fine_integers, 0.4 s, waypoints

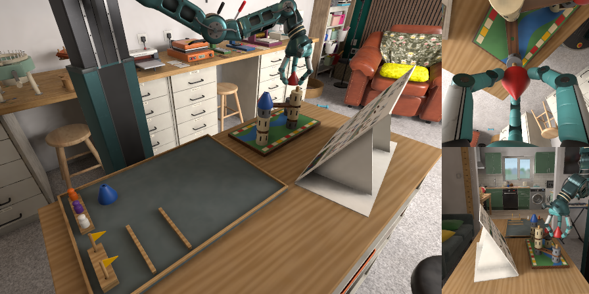R 543 372 165, 0 -1 -100, -99 14 0, 42, tips 0 -29 152, 27 15 152, -24 14 152. Base. Camera 829 -546 470, -47 68 -56, 83 56 -2
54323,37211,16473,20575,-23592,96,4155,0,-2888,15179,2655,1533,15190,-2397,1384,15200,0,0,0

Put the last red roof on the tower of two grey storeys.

54420,37294,12785,20631,-23656,121,2651,0,-2125,14934,1767,840,14860,-1491,780,14869,3,0,0
